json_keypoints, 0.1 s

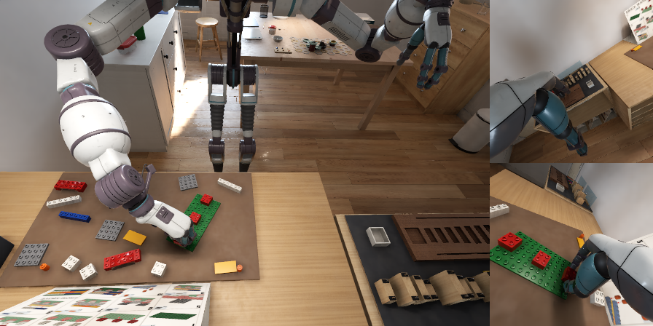R 817 -188 41, 1 0 -100, 44 90 0, 13, tips 21 35 153, 23 83 154, 9 55 82. L 454 544 411, 0 0 -100, -100 0 0, 119, tips 21 13 152, 30 -130 154, 6 -130 154. Base. Camera 1140 -51 748, -66 9 -74, 6 100 6
{"right": {"points": [815.6, -188.1, 161.2, 809.4, -203.3, 41.1, 824.1, -173.5, 41.2], "thumb": [21.4, 35.1, 153.1], "index": [23.2, 82.9, 154.3], "middle": [8.9, 54.6, 82.3]}, "left": {"points": [454.2, 544.4, 531.0, 384.7, 544.3, 411.0, 523.7, 544.2, 411.1], "thumb": [21.4, 13.5, 151.9], "index": [29.9, -129.6, 153.6], "middle": [5.7, -130.1, 154.5]}, "base": [0.0, 0.0, 0.000]}

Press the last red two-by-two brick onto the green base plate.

{"right": {"points": [814.8, -186.8, 160.1, 811.4, -196.0, 40.1, 820.4, -178.2, 40.1], "thumb": [21.5, 40.1, 152.2], "index": [23.8, 78.2, 153.4], "middle": [8.8, 54.6, 83.0]}, "left": {"points": [454.6, 544.3, 531.2, 385.1, 544.3, 411.2, 524.1, 544.1, 411.3]}, "base": [0.1, 0.0, 0.000]}
